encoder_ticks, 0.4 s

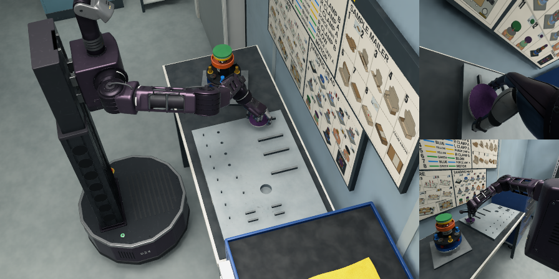R joints 92 28 -123 88 -126 70 -65, 580 -163 46, 0 -1 -100, 78 -63 0, 73, tips 12 -2 105, 20 85 106, 5 82 105, -9 34 50, -18 34 46. Torso joints 587. Base. Camera 131 -1399 1577, 12 61 -78, 96 -28 -7
3098,2365,654,3050,613,2846,1311,73,12,-2,105,20,85,106,5,82,105,-9,34,50,-18,34,46,587,0,0,2048

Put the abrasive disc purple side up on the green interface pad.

3121,2374,660,3073,629,2864,1305,58,12,2,105,19,85,106,5,79,105,-8,34,51,-18,34,46,587,0,0,2048
